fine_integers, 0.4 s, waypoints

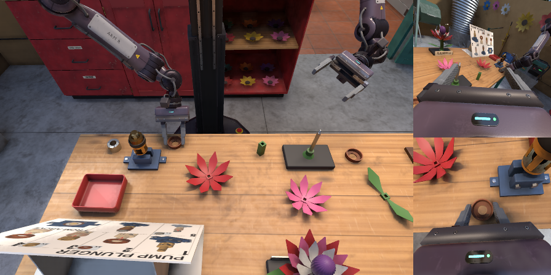R 389 -147 18, 59 -3 -81, -6 -100 0, 50. L 366 348 208, 55 -83 -7, -80 -55 26, 110. Base. Camera 927 -45 678, -64 1 -77, 6 100 -4
38923,-14714,1827,29671,-856,9703,4989,36559,34819,20808,17301,-6585,14020,11000,0,0,0

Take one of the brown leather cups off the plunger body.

38918,-14736,1756,29655,-838,9674,6362,36560,34825,20814,17304,-6598,14029,11000,4,7,2
